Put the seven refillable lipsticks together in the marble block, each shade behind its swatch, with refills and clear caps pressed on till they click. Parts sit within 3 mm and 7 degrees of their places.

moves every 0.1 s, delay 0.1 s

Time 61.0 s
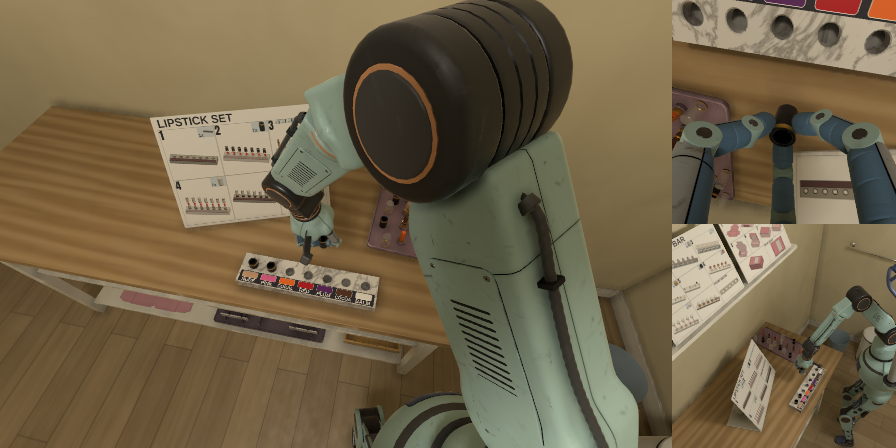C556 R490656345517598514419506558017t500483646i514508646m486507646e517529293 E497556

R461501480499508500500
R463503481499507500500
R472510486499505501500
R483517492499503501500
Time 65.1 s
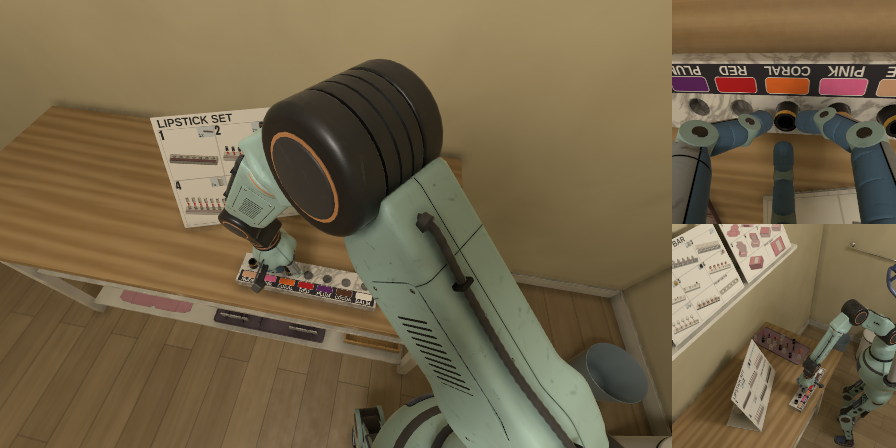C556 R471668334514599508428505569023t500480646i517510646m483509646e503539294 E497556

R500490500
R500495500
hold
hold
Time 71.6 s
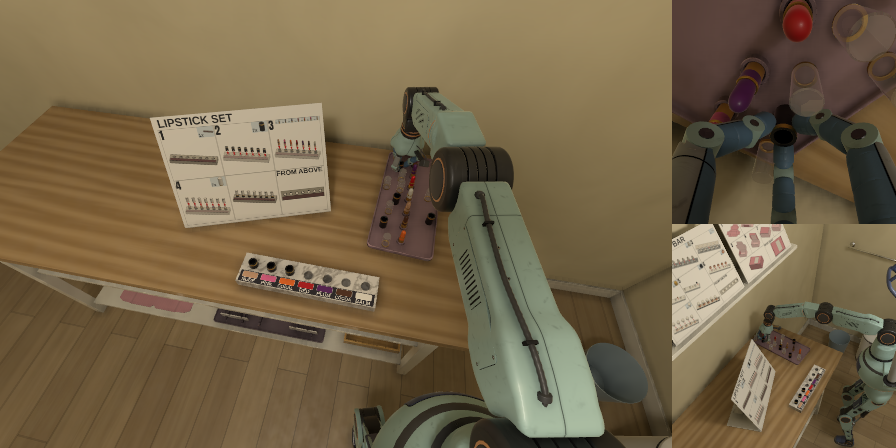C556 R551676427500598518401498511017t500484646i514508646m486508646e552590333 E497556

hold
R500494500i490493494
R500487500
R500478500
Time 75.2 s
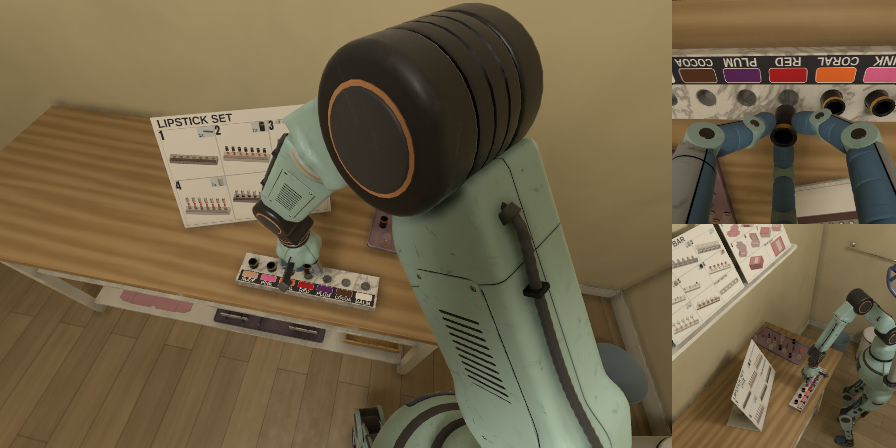C556 R483664332508599508427501568016t500484646i514508646m486508646e514529291 E497556

R500509500500500500500
R500504500
hold
hold
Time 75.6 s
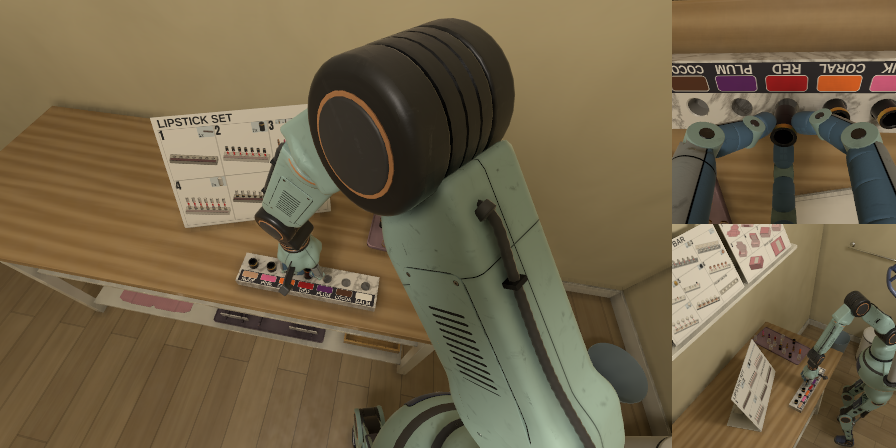C556 R483668332508599508427501568016t500484646i514508646m486508646e512532294 E497556

hold
R500501500
R500503500
R499505500
R499505501
R500505500
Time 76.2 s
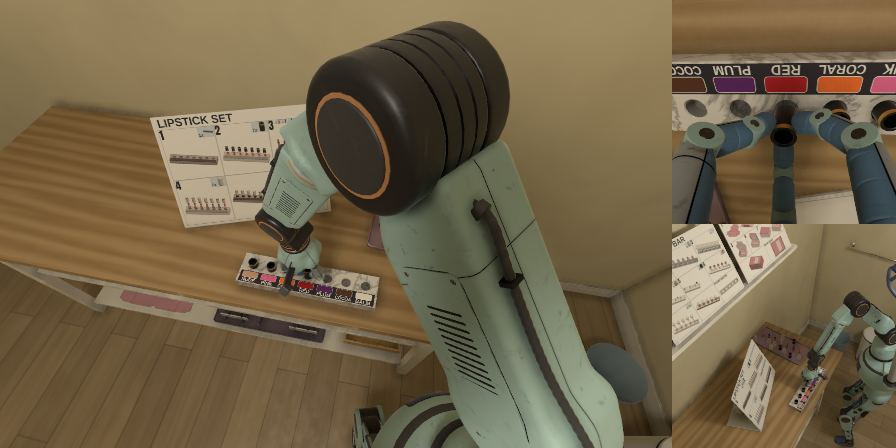C556 R483669332508599508427500568016t500484646i514508646m486508646e511533294 E497556

R501505500
R501504500
R500504500
R500505500
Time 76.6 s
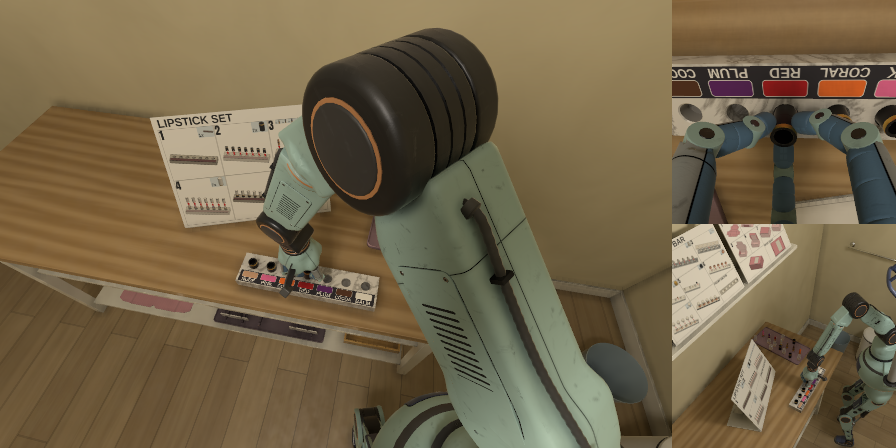C556 R483671332508599508427501568016t500484646i514508646m486508646e510534295 E497556

R500505500
R500505500
R500504500
R500503500
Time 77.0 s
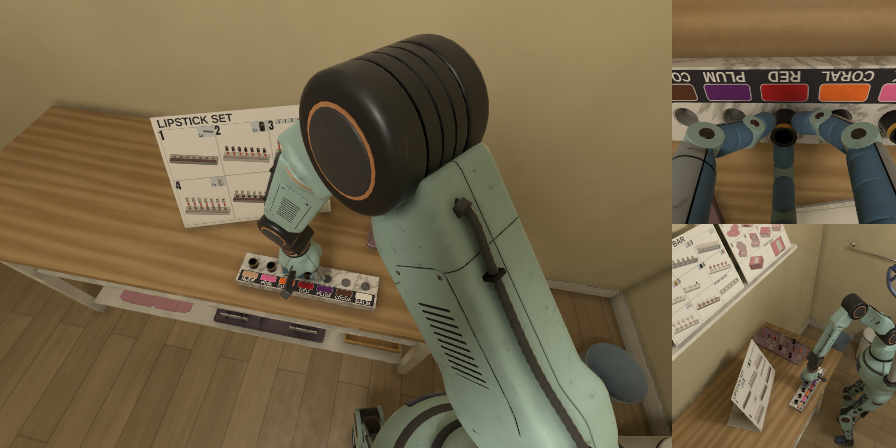C556 R483673332508599508427501568016t500484646i514508646m486508646e510536296 E497556

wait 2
R500500500
hold
Rt500505498i495497498m505497497
Rt500499500i499500500m501500500
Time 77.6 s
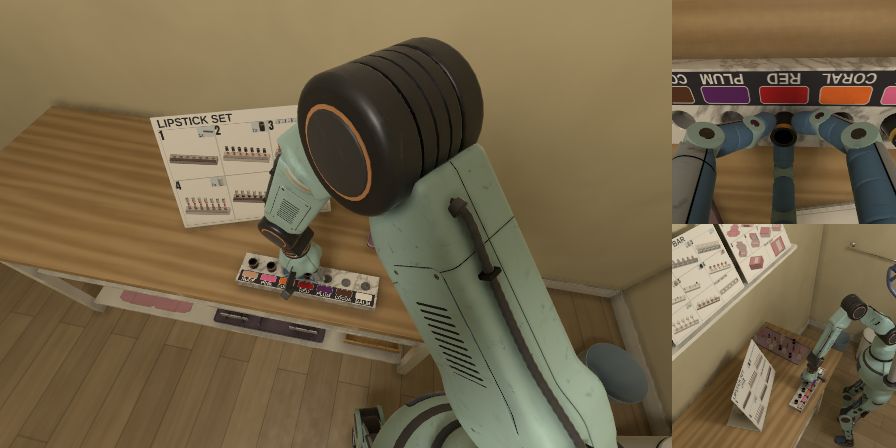C556 R483674332508599508427500568016t500484646i514508646m486508646e509536296 E497556

Rt500498500i502501500m498501500
Rt500497500i503501500m497502500
hold
hold
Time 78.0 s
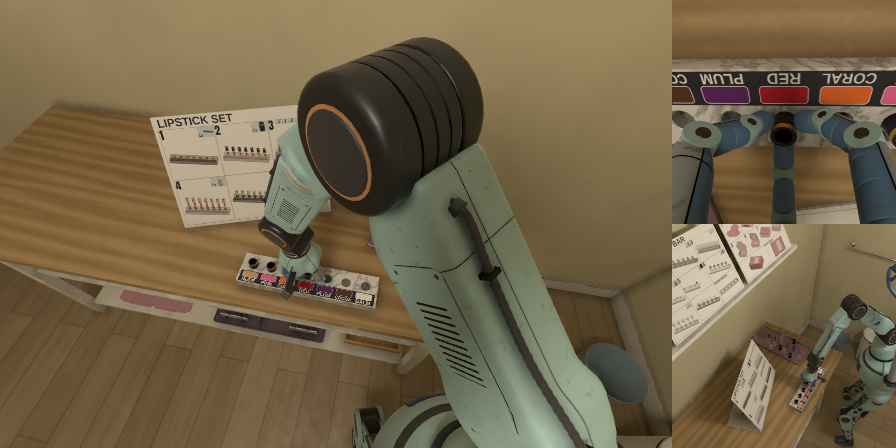C556 R483674332508599508427501568022t500481647i516509646m484509647e509536296 E497556

Rt500499500
Rt500499500i500501500
hold
R500499500i500501500
R500497500
R500494500
R500491500
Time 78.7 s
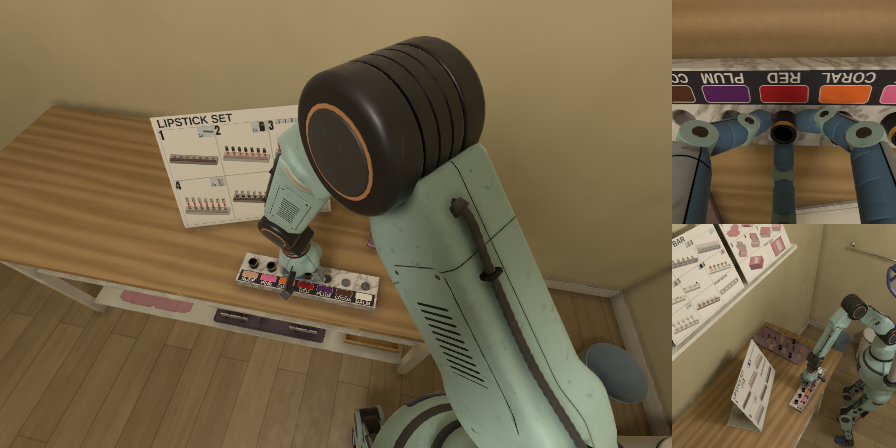C556 R483673332508599508427500568024t500480647i517510647m482510647e510536296 E497556

R500487500
R500485500
R499485500
R499489500
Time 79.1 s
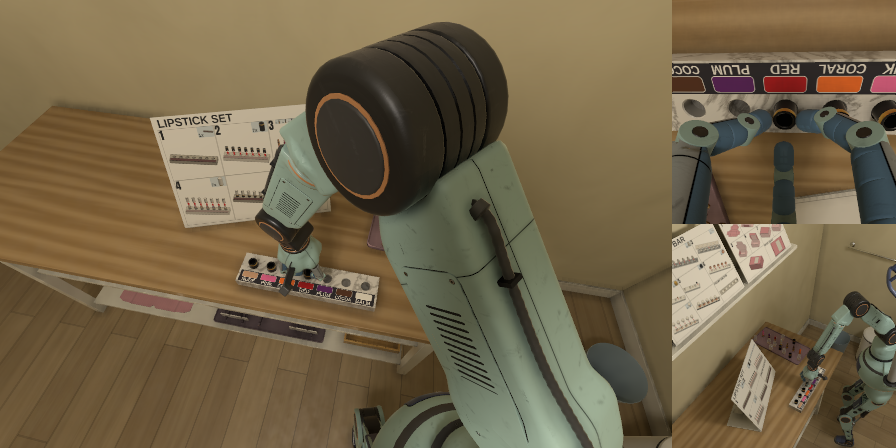C556 R483668332508599508427500568024t500480647i517510647m482510647e511533294 E497556

hold
hold
hold
R502495502
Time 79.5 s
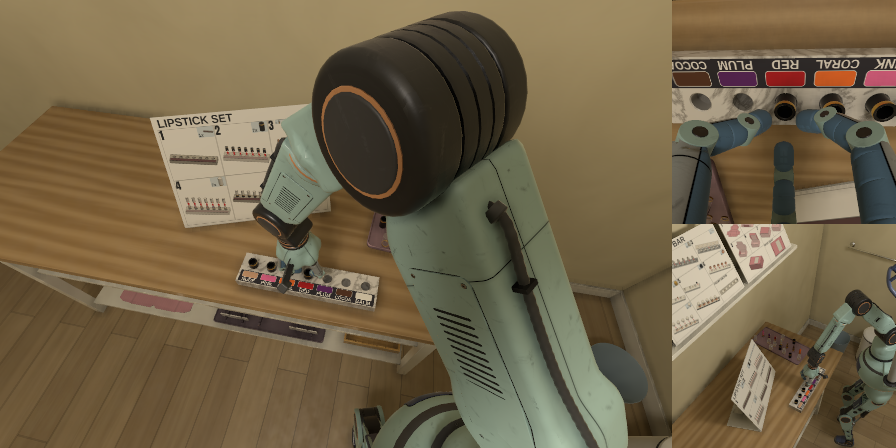C556 R483665332508599508427500568024t500480647i517510647m482510647e512531293 E497556

R505488505
R509483508
R514482512500501500500
R522486517500504500500
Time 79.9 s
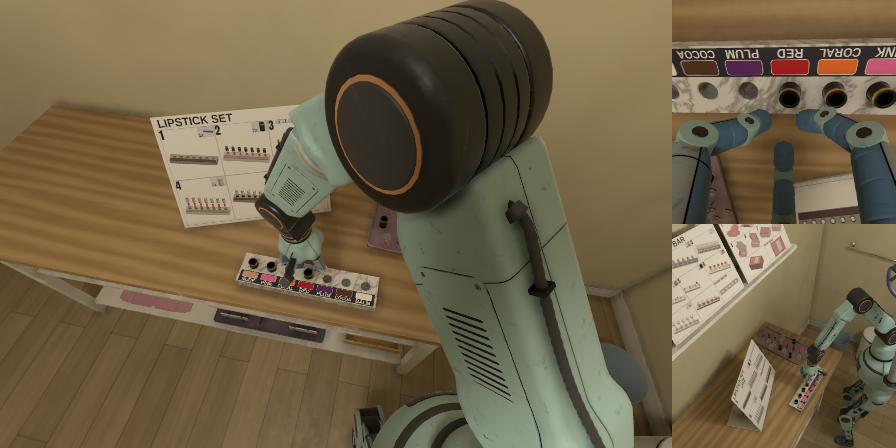C556 R485661334508599508427500568024t500480647i517510647m482510647e515528291 E497556

R529491522500508501500
R533496525499509501500
R535498527499509501500
R536499527499509501500
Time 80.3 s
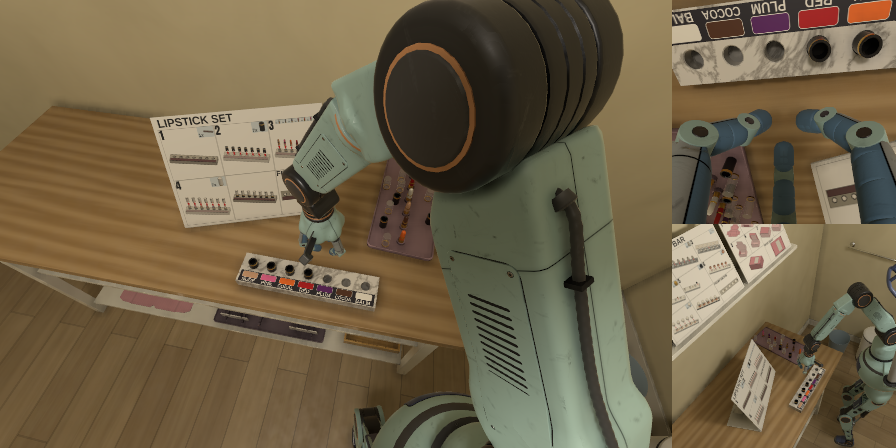C556 R496656343507600506434500575024t500480647i517510647m482510647e523527294 E497556

R536499528500510501500
R536499527500510501500
R536498526500510501500
R536498526499511501500
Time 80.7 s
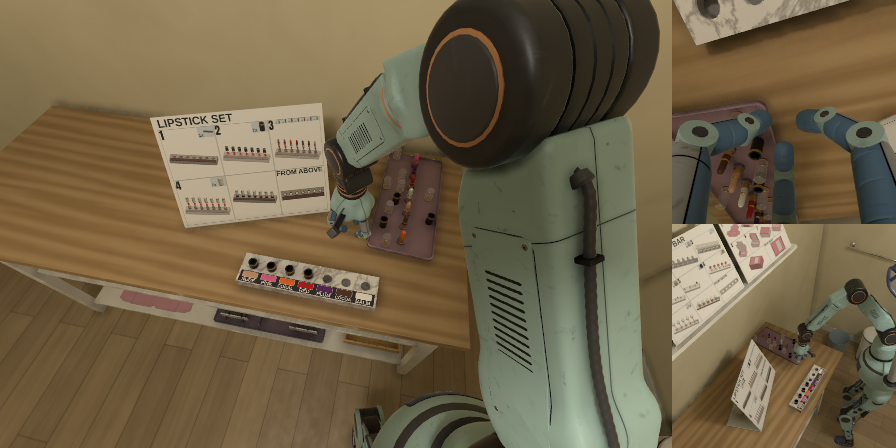C556 R512656355505600504446500584024t500480647i517510647m482510647e531528299 E497556

R537499526499513502500
R537500525500514502500
R538501524499515502500
R537501525499515502500
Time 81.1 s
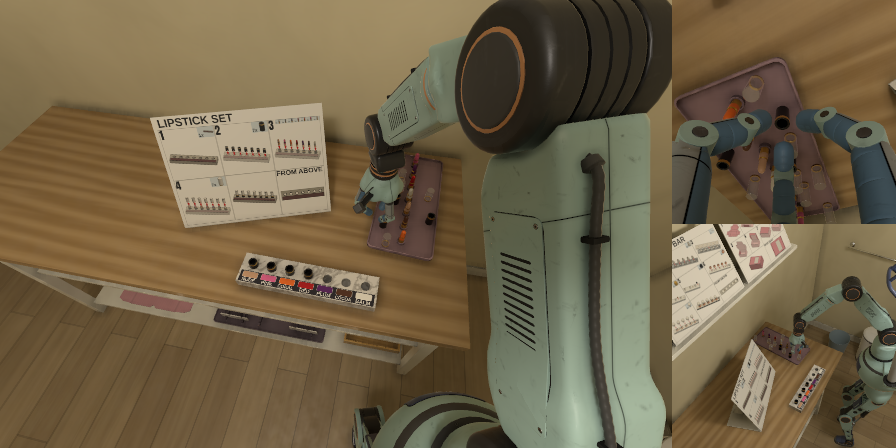C556 R528655366503600502462499593024t500480647i517510647m482510647e540531305 E497556

R534501526499515502500
R526501530500512501500
R518502534500507500500
R508503538500503500500
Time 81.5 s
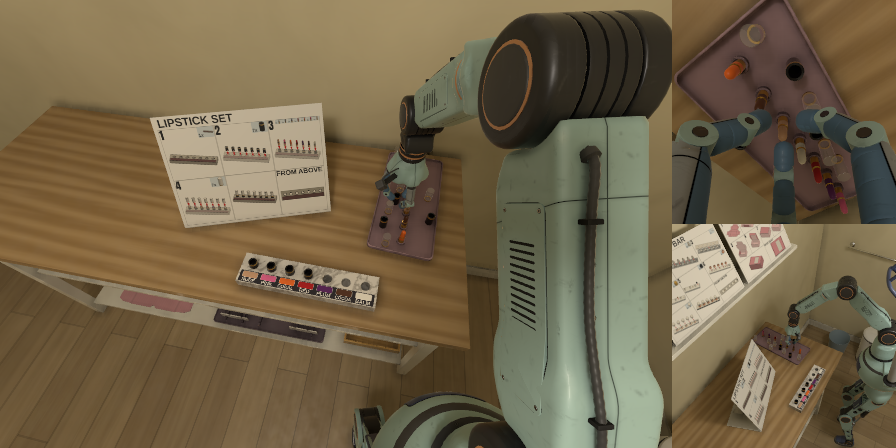C556 R542656378500600500483500599024t500480647i517510647m482510647e547537311 E497556

R502505540
R499511529
R499516516
R500516506
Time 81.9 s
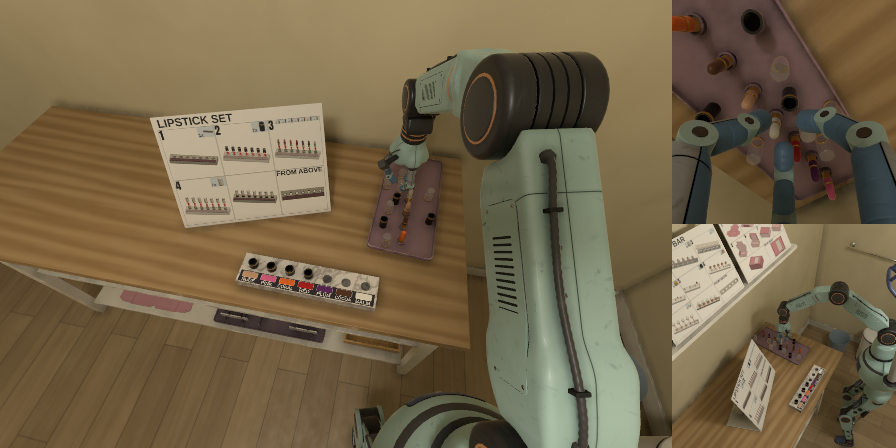C556 R545658393500600499486501599024t500480647i517510647m482510647e548550320 E497556

R500514501
R500508499
hold
R500500500
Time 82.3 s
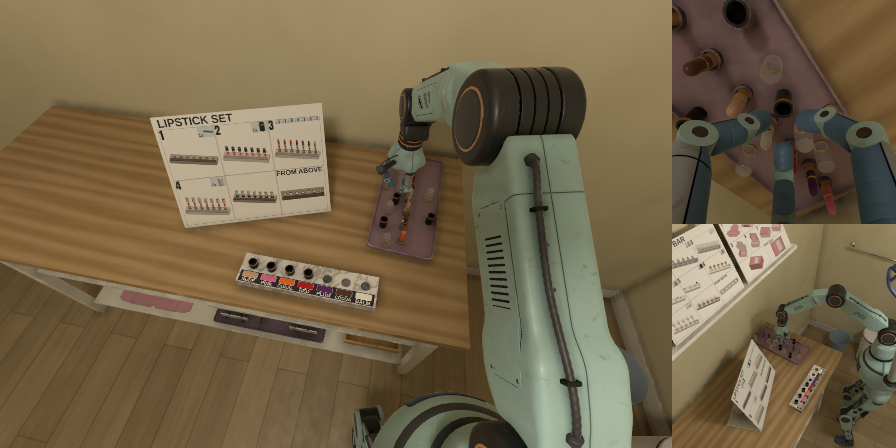C556 R545664394500600499486501599024t500480647i517510647m482510647e548554322 E497556

hold
R500501500
R500503500
R500507500
R500511500
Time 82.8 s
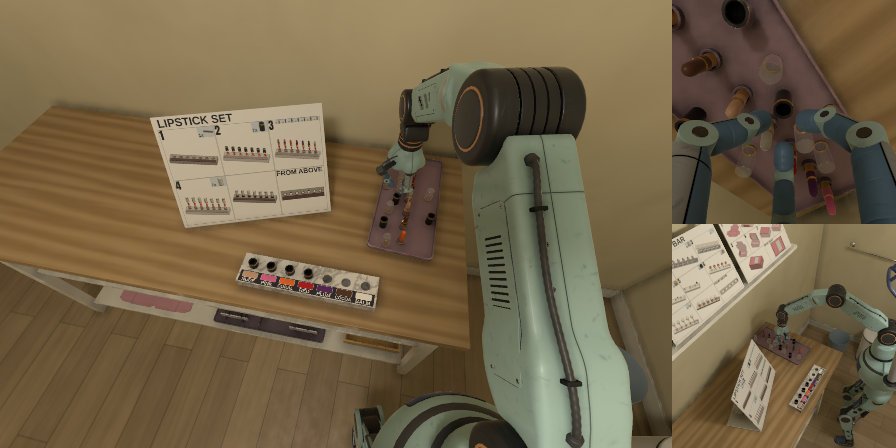C556 R545665395500600500486500599024t500480647i517510647m482510647e548554322 E497556

R500513500
R500514500
R500516500
R500514500
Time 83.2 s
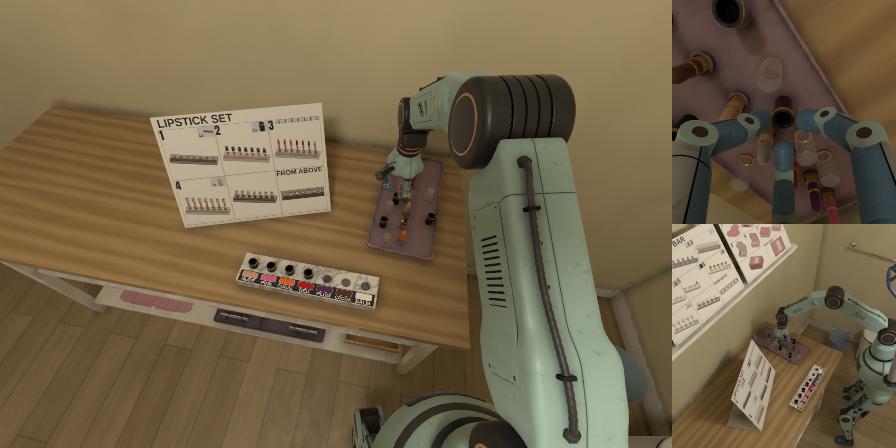C556 R545670395500600500486500599024t500480647i517510647m482510647e548557324 E497556

R500511500
R500507499
R500504500
hold
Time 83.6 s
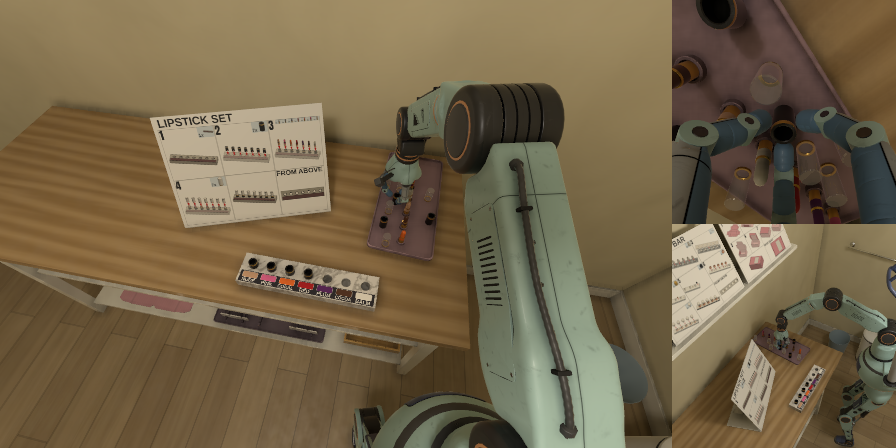C556 R545675394500600500486500599024t500480647i517510647m482510647e548560325 E497556

hold
hold
Rt500505500i496498500m504498500
hold
Rt500505500i496497500m504498500
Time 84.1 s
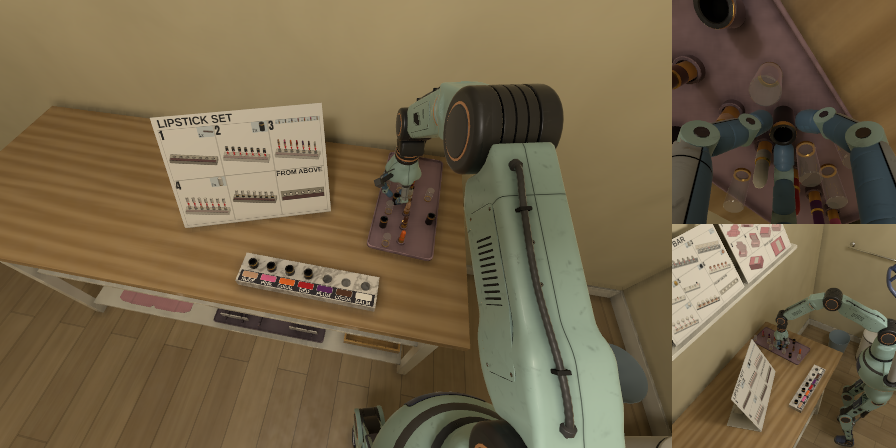C556 R545675395500600500486500599021t500482647i516509647m484509647e548560325 E497556

Rt500501499i499499499m501499499
Rt500504498i495497497m505497497
Rt500507496i491495495m510494495
Rt500509496i489494494m512493494
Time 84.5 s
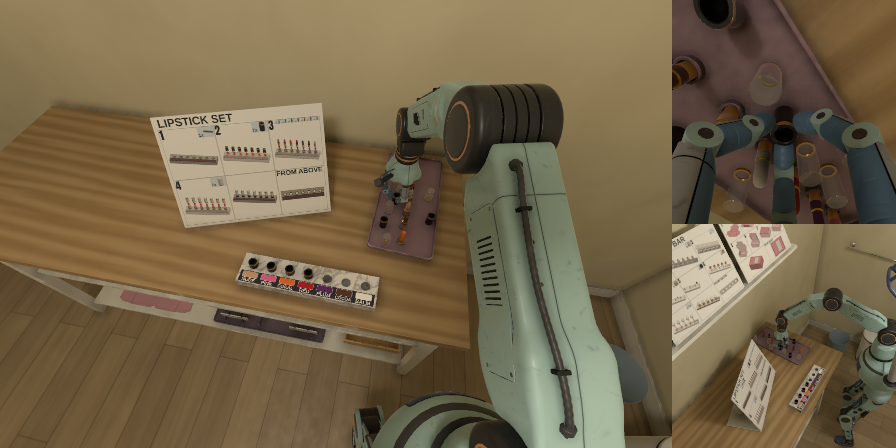C556 R545675395500600500486500599018t500483647i514508646m485509646e548560325 E497556

hold
Rm510494495
hold
hold
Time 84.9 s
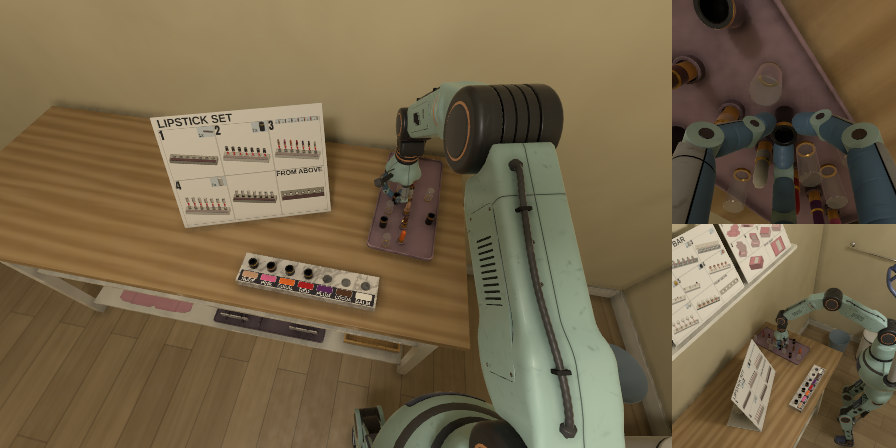C556 R545675395500600500486500599016t500484646i514508646m486508646e548560325 E497556

R500494500
R499487500
R500479499
R500473499
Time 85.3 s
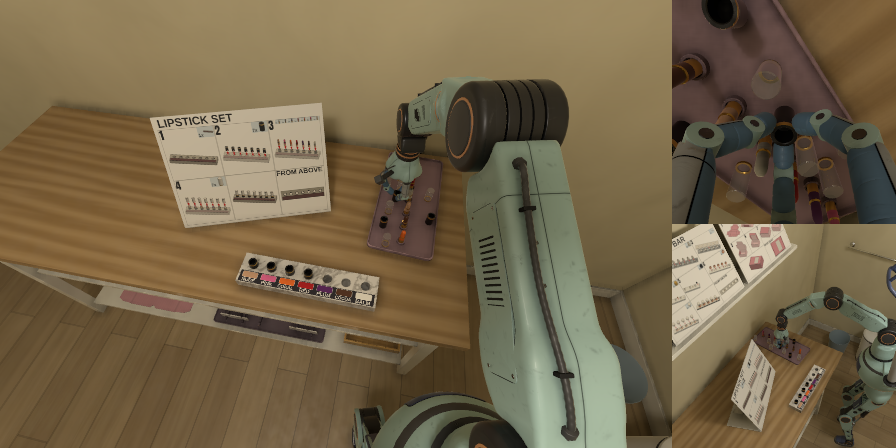C556 R544672394500600500486500599016t500484646i514508646m485508646e548559324 E497556

R499467497
R496466493
R489474485500496500500
R482486476500491500500i491493495
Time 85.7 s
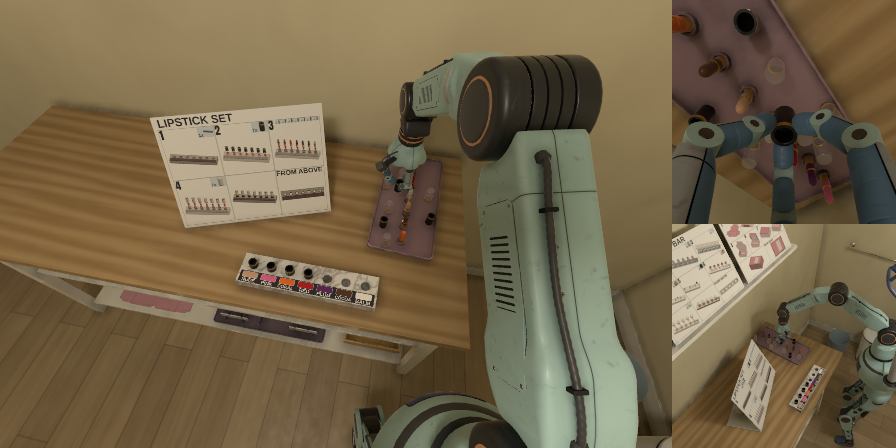C556 R543658392500600500485500599016t500484646i514508646m485508646e548549320 E497556

R477494469499488500500
R474498466499488499500
R474500465500488499500
R474500464500488500500
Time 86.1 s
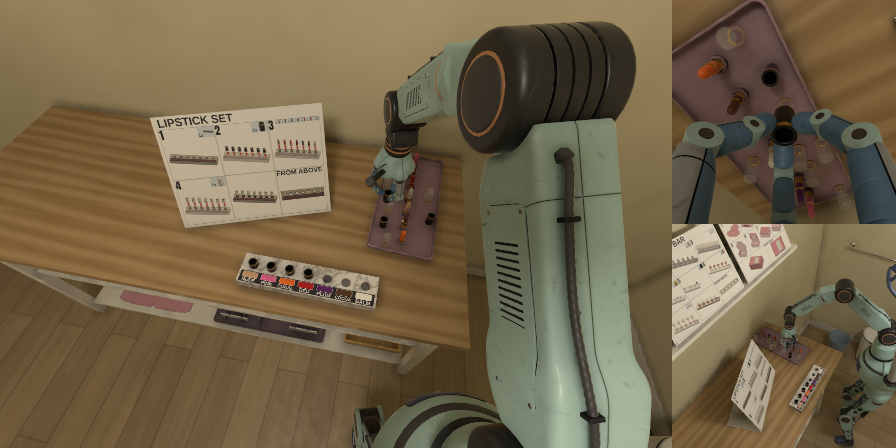C556 R533656378501600500468500595016t500484646i514508646m486508646e543539312 E497556

R474500464499488500500
R473500464499488500500
R472500464499488500500
R472501465499489500500
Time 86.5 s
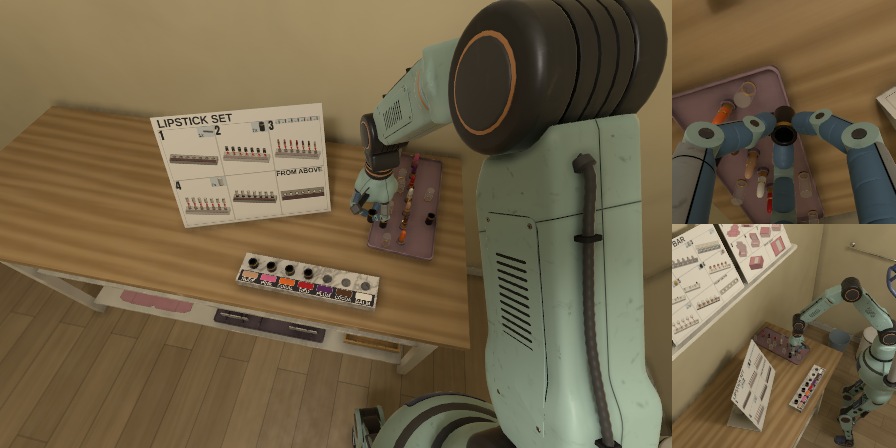C556 R521656363501600500451500587016t500484646i514508646m486508646e538532305 E497556

R472501465499490500500
R471501465500491500500
R471501466500491500500
R472501466499491500500
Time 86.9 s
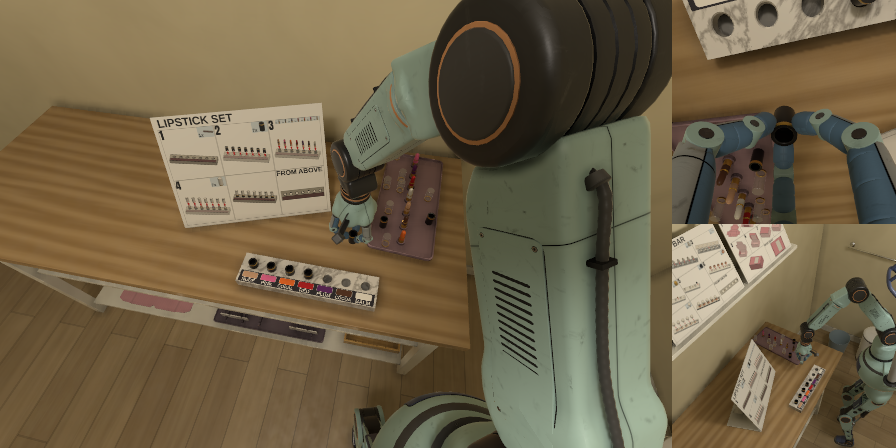C556 R509656347502600501439501579016t500484646i514508646m486508646e532527298 E497556

R472502465499491500500
R473503467499492500500
R479509474499494500500i491494495m511495494
R487516483499496500500
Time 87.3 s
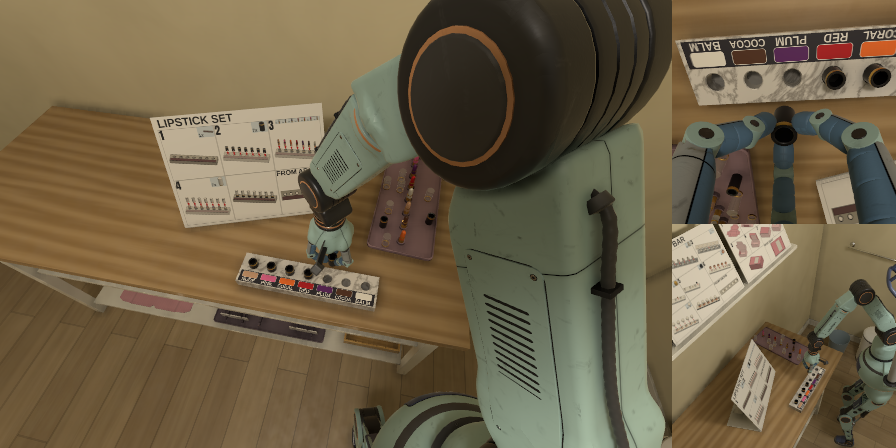C556 R497657333502600501429501570016t500484646i514508646m486508646e525524291 E497556

R494521492
R498520498
R500515500500500501500
R500509500
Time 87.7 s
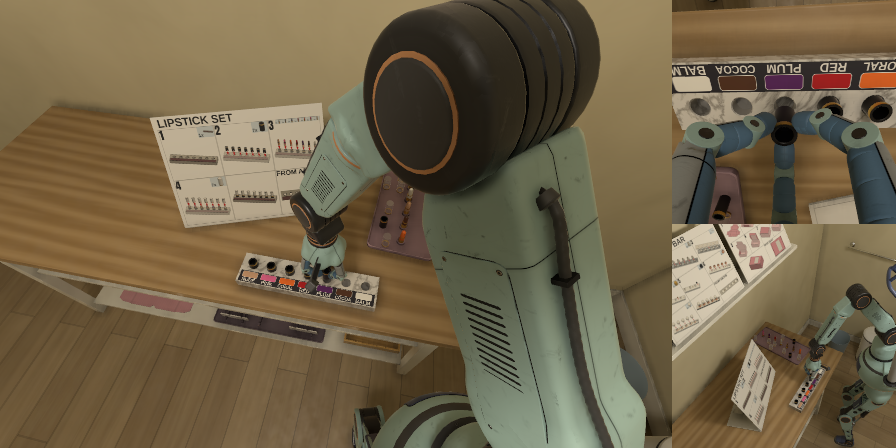C556 R495666329502600500427502569016t500484646i514508646m486508646e521528294 E497556

hold
R500501500
hold
Ri490495495m509494495
hold
R501502500499500500500
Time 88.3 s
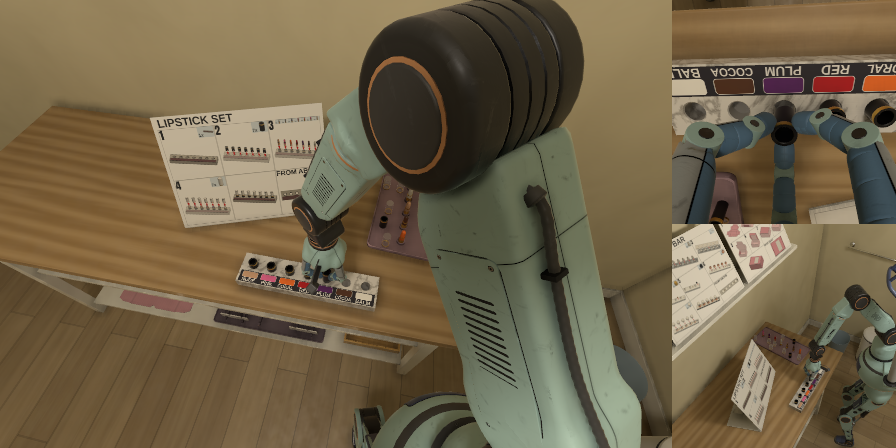C556 R494667330502600500427501569016t500484646i514508646m486508646e520529295 E497556

R501504501498500500500
R501505501
R500505501
R500504500
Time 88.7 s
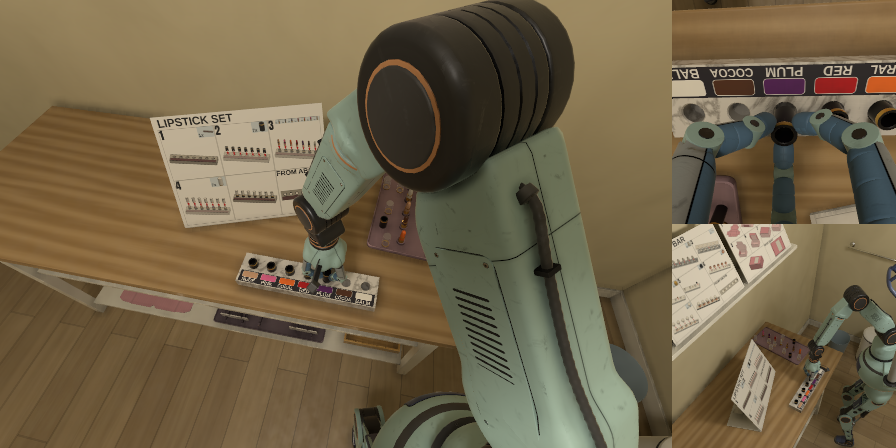C556 R495669330502600498427503569016t500484646i514508646m486508646e520530296 E497556

R500504500
R500505500
R500506500
R500505500
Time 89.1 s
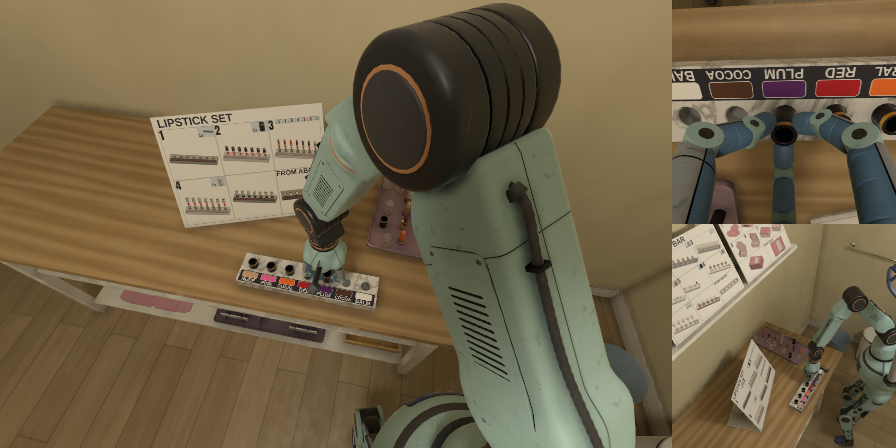C556 R495671330502600498427503569016t500484646i514508646m486508646e519532298 E497556

R500505500
R500504500
R500504500
hold
